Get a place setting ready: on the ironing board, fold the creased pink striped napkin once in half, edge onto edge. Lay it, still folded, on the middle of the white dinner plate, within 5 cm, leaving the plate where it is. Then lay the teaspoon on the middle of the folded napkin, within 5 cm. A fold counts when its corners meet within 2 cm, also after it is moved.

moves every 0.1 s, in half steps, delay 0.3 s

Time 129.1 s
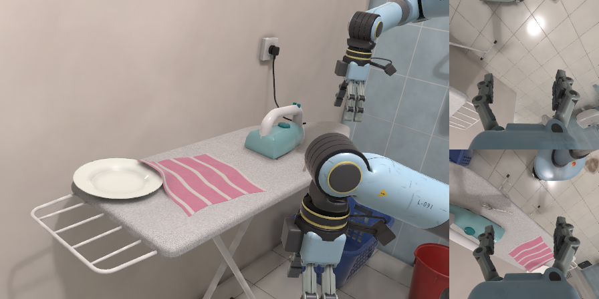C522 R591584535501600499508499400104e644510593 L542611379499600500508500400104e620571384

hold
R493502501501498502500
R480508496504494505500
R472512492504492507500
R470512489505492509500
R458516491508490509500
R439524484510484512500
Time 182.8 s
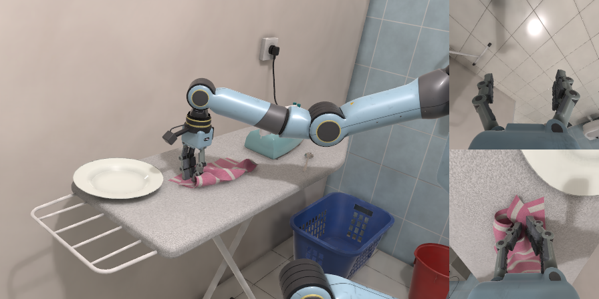C522 R495634514500600500424500566017e573585513 L542661379499600500508500400104e619623384

R505502496500500500508
R505502496
R505502496500500500509
R506502495
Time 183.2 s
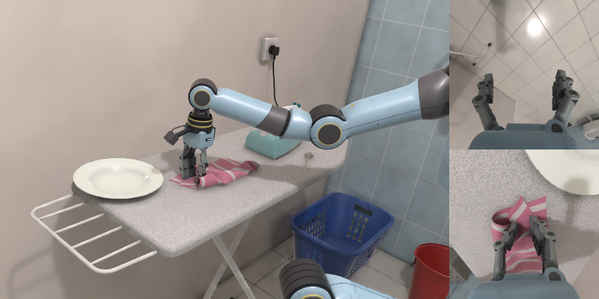C522 R495634513500600500424500566030e574587512 L542661379499600500508500400104e619623384

R506502495500500500508
hold
R506502498
hold
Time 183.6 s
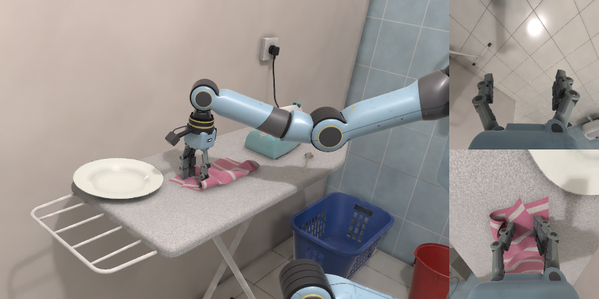C522 R496634512500600500424500566042e575588512 L542661379499600500508500400104e619623384

hold
R502502499
hold
hold
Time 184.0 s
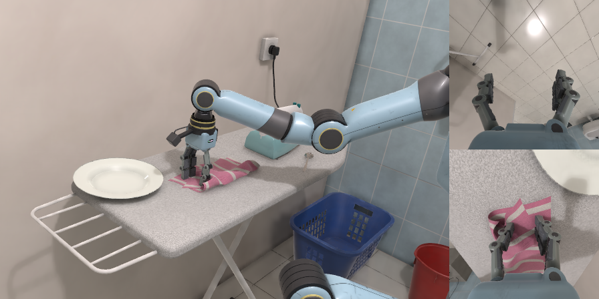C522 R497634512500600500424500566043e575589512 L542661379499600500508500400104e619623384

R502490499
R502478499
R500468500
R501470502
R501480502
hold
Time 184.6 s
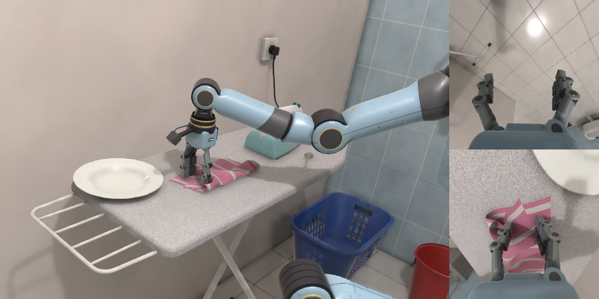C522 R497631512500600500424500566044e575588512 L542661379499600500508500400104e620623384

hold
R500498500
hold
hold
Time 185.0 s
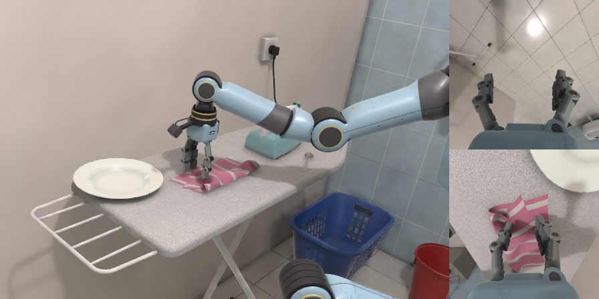C522 R497628512500600500424500566044e575588512 L542661379499600500508500400104e619623384

R500500494500488500488
R499502490500478500475
R498502486500472500500
R497502487502470499474
R498502489502470499500
R499504487500472500492
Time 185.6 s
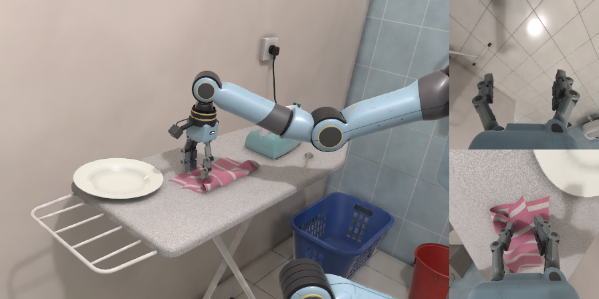C522 R497628511500600500419500558028e574587511 L542661379499600500508500400104e619623384

R501508489499478498500
R501514492499482498500
R500520494500490500500
R502522499
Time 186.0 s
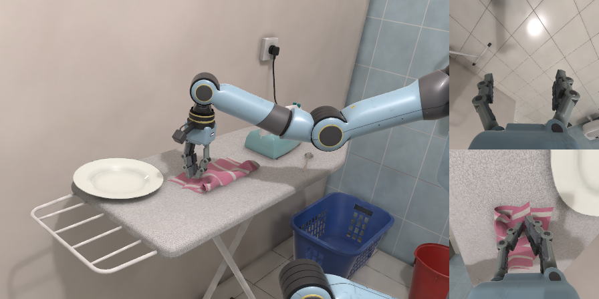C522 R496629508500600500409500541000e574586509 L542661379499600500508500400104e619623384

R503516500
hold
hold
hold
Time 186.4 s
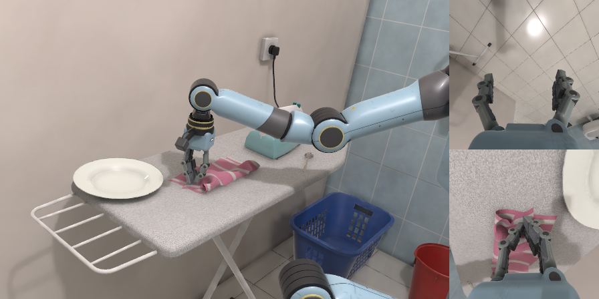C522 R496633507501600500406501535000e574587509 L542661379499600500508500400104e620623384

R500498500
hold
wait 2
R500500500
hold
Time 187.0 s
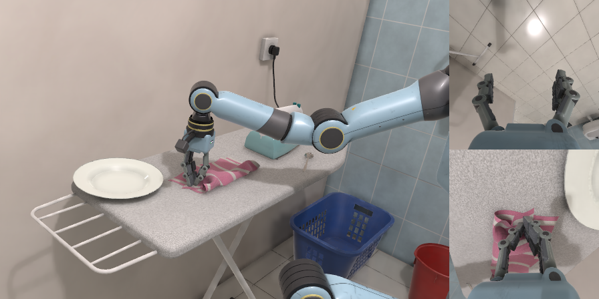C522 R496634507501600500406500535000e574587509 L542661379499600500508500400104e620623384

hold
R502500499
R498500501500506500500
R497500505500510500500
R495500507500512500500
R495502507500512500500
R494500505500514500500
R494502505500514500500
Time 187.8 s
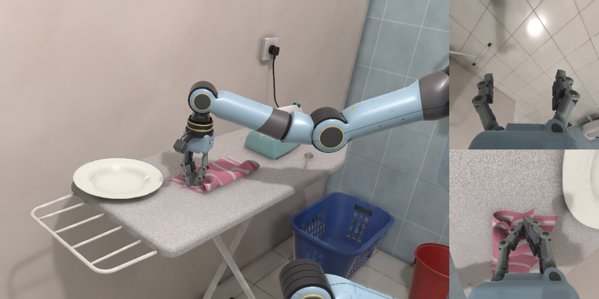C522 R495634508501600500408501540000e574586509 L542661379499600500508500400104e620623384

R495500507500512500500
R495500507500512500500
R495500507500514500500
R494500505500514500500
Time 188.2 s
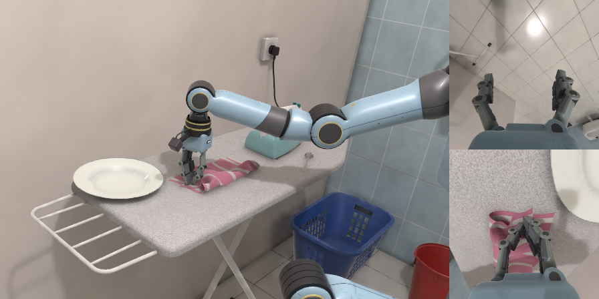C522 R494634509501600500412501548000e573584510 L542661379499600500508500400104e620623384

R494500505501512502500
R494500505501512502500
R495500507500512500500
R495500507500512500500
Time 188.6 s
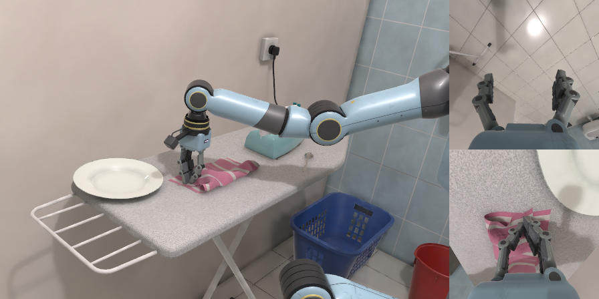C522 R493634510501600500417501556000e572582510 L542661379499600500508500400104e620623384

R497500505500508500500
R498500501
hold
hold
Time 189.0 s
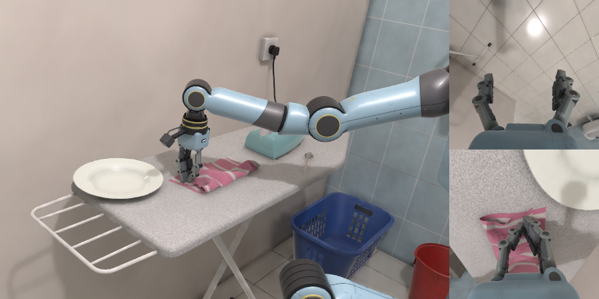C522 R492634511501600500421501562000e571580511 L542661379499600500508500400104e620623384

R500490500
R502482499500500500512
R500480500
R499486498498498501529
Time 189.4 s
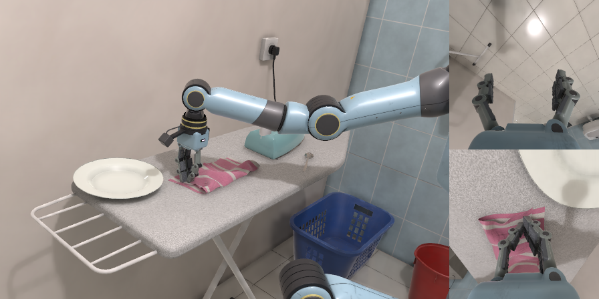C522 R492633511501600500422501562000e571580511 L542661379499600500508500400104e620623384

R496490501498496501500
R494494500501494502527
R494494500501494502500
R496496498
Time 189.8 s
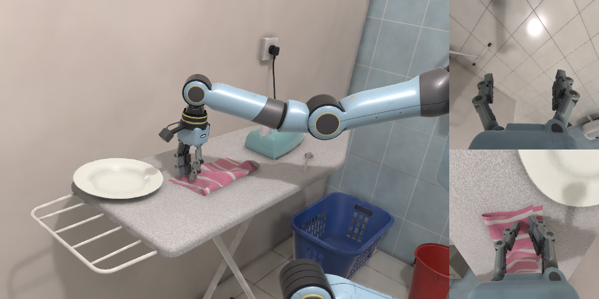C522 R491631511500600499421500561029e570579511 L542661379499600500508500400104e620623384

R497496500500498500500
R500498500500498500500
hold
hold
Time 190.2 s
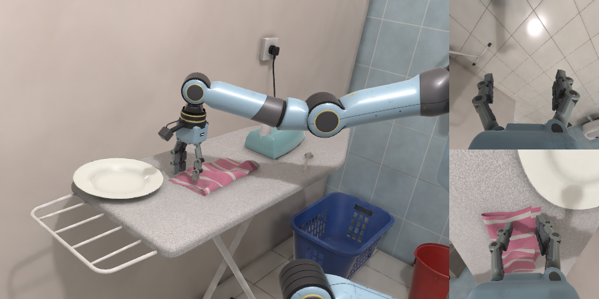C522 R490630511500600500419500559046e570577510 L542661379499600500508500400104e620623384

R500498500
R500502500
R502508499499500498500
R502514499
R502516499499500498500
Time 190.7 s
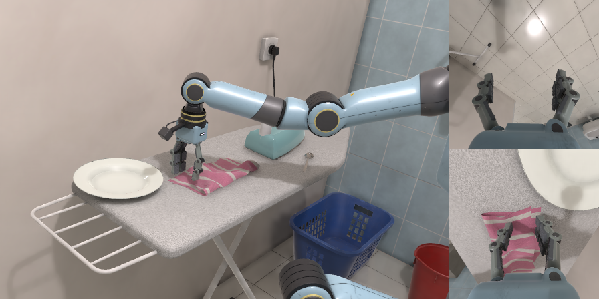C522 R490630511500600500419500559046e570577510 L542661379499600500508500400104e620623384

R502512499499500498500
R502506499
hold
hold
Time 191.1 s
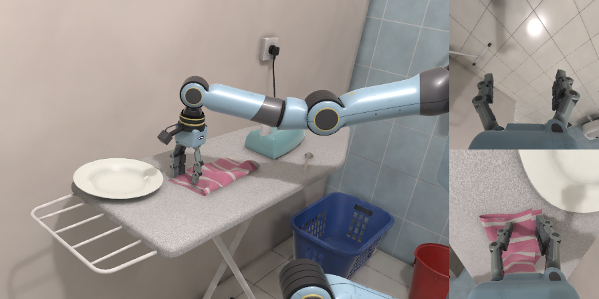C522 R491633511501600499419501558046e569576510 L542661379499600500508500400104e620623384

hold
R500504500
R500506500
R503506500
R503504500
hold
